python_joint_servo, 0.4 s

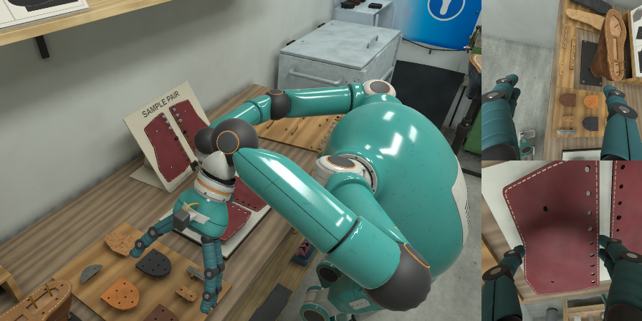R joints 122 -3 -70 54 -92 93 8, 417 238 877, -1 0 -100, -26 -97 0, 112, tips 0 -66 147, 12 62 148, -12 65 147. L joints 117 147 -62 119 -94 104 -5, 244 625 1129, 20 54 -82, 98 -7 19, 126, tips 0 75 145, 12 -74 147, -12 -74 147. Torso joints 392. Base. Camera -17 894 1611, 37 -72 -58, -89 -46 0
right.servo_j([2.129, -0.055, -1.221, 0.950, -1.607, 1.619, 0.138])
right.gripper.move(0.112)
right.move_thumb(0.000, -0.066, 0.147)
right.move_index(0.012, 0.062, 0.148)
right.move_middle(-0.012, 0.065, 0.147)
left.servo_j([2.041, 2.557, -1.084, 2.078, -1.637, 1.816, -0.095])
left.gripper.move(0.126)
left.move_thumb(0.000, 0.075, 0.145)
left.move_index(0.012, -0.074, 0.147)
left.move_middle(-0.012, -0.074, 0.147)
torso.move(0.392)
base.move(0.000, 0.000, 0.000)

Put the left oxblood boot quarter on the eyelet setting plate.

right.servo_j([2.114, -0.064, -1.217, 0.915, -1.593, 1.618, 0.117])
right.gripper.move(0.098)
right.move_thumb(0.000, -0.034, 0.149)
right.move_index(0.012, 0.041, 0.149)
right.move_middle(-0.012, 0.039, 0.150)
